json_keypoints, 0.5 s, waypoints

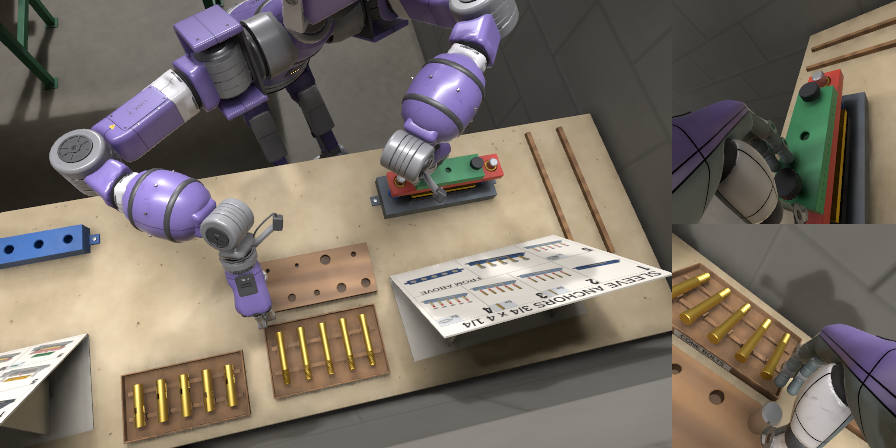R 504 -372 81, 0 0 -100, 94 -35 0, 41, tips 15 19 124, 24 75 125, 6 75 125, -10 40 66. L 472 58 137, 0 0 -100, 22 -97 0, 42, tips 15 -18 124, 24 -75 125, 6 -75 126, -10 -40 66. Base. Camera 657 -340 920, -23 21 -95, 56 82 4
{"right": {"points": [503.9, -372.1, 201.2, 475.1, -361.9, 81.2, 532.8, -383.1, 81.2], "thumb": [15.4, 18.7, 123.9], "index": [23.7, 75.0, 125.1], "middle": [6.3, 75.3, 125.1], "ring": [-9.9, 40.1, 65.8]}, "left": {"points": [472.1, 57.3, 257.2, 478.9, 27.4, 137.1, 464.9, 88.1, 137.4], "thumb": [15.0, -17.7, 124.4], "index": [23.6, -75.0, 125.3], "middle": [5.9, -75.0, 125.7], "ring": [-9.7, -40.0, 65.9]}, "base": [0.0, 0.0, 0.000]}

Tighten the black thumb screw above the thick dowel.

{"right": {"points": [503.6, -372.3, 201.4, 474.7, -362.0, 81.3, 532.6, -383.4, 81.4], "thumb": [15.5, 18.7, 123.9], "index": [24.0, 75.3, 125.1], "ring": [-9.9, 40.2, 65.0]}, "left": {"points": [472.1, 57.3, 257.2, 474.9, 44.7, 137.2, 468.8, 71.0, 137.3], "thumb": [15.0, -30.0, 124.6], "index": [23.7, -60.4, 125.4], "middle": [5.9, -63.5, 125.0], "ring": [-9.8, -40.8, 65.5]}, "base": [0.1, 0.1, 0.000]}
